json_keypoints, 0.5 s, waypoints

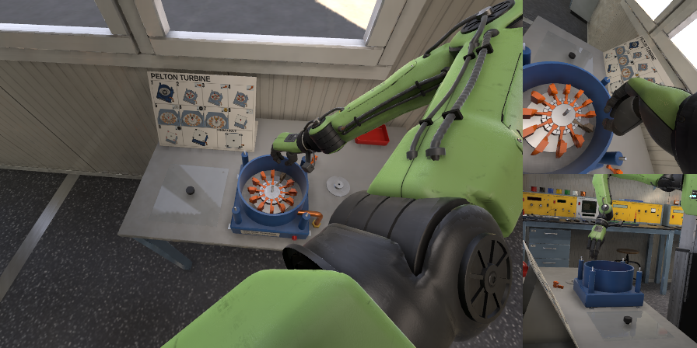R 397 -357 190, 4 -11 -99, 95 30 0, 10, tips 16 37 123, 23 63 125, 6 61 124, -10 40 65. Base. Head -37 57. Camera 105 -43 772, 43 -33 -84, -61 -80 0
{"arm": {"points": [392.4, -343.3, 308.9, 382.6, -361.5, 189.7, 411.3, -352.5, 189.8], "thumb": [15.8, 36.7, 122.7], "index": [23.1, 62.8, 124.5], "middle": [6.4, 60.8, 124.0], "ring": [-10.1, 40.4, 64.9]}, "base": [0.0, 0.0, 0.000], "head": [-0.651, 1.001]}

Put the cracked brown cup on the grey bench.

{"arm": {"points": [391.9, -343.8, 296.6, 378.4, -363.3, 177.4, 414.7, -351.9, 177.5], "thumb": [14.9, 30.3, 124.6], "index": [24.1, 63.5, 125.5], "middle": [6.4, 63.4, 125.0], "ring": [-10.1, 40.4, 65.9]}, "base": [0.1, 0.0, 0.000]}
